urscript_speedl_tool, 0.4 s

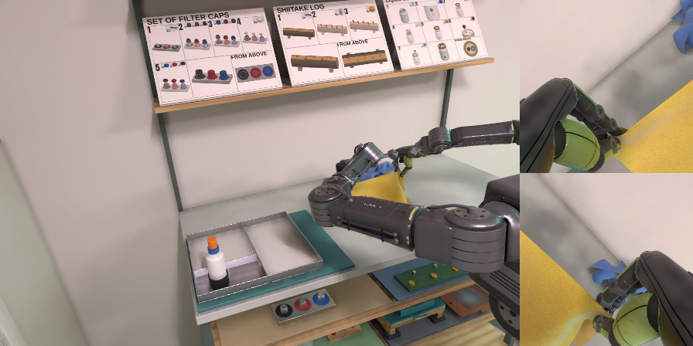R 488 567 1169, -6 98 20, -50 -21 84, 0, tips 13 32 123, 23 44 124, 6 45 124, -10 43 56, -22 42 51. L 284 567 1105, -7 98 21, 23 22 -95, 0, tips 16 -37 124, 24 -48 125, 6 -42 122, -10 -43 56, -22 -42 51. Base. Camera 699, -4 41 91, 100 9 0

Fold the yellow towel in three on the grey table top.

speedl(in_tool([-0.005, 0.010, 0.011, 0.01, 0.00, 0.00]), a=5) # right
rq_move(255) # right
set_thumb([0.000, 0.000, 0.000]) # right
set_index([0.000, 0.000, 0.000]) # right
set_middle([0.000, 0.000, 0.000]) # right
set_ring([0.000, 0.000, 0.000]) # right
set_little([0.000, 0.000, 0.000]) # right
speedl(in_tool([-0.001, -0.012, 0.010, -0.01, -0.01, 0.00]), a=5) # left
rq_move(255) # left
set_thumb([0.000, 0.000, 0.000]) # left
set_index([0.000, 0.000, 0.000]) # left
set_middle([0.000, 0.000, 0.000]) # left
set_ring([0.000, 0.000, 0.000]) # left
set_little([0.000, 0.000, 0.000]) # left
set_base([0.000, 0.000, 0.000])
